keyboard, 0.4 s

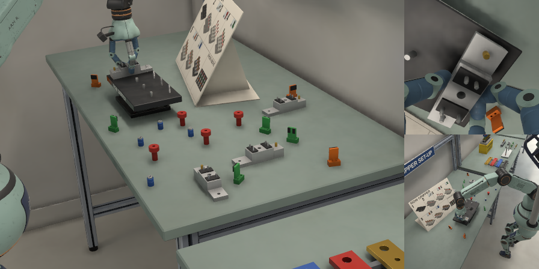R -262 637 1839, 2 100 -4, -38 4 92, 22, tips 0 -33 146, 6 11 141, -5 11 141. Base. Camera 724, -3 43 90, 100 6 0

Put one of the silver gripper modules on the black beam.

> d1 f4 x15 thumb 0 -7 6 index 3 5 5 middle -3 6 7
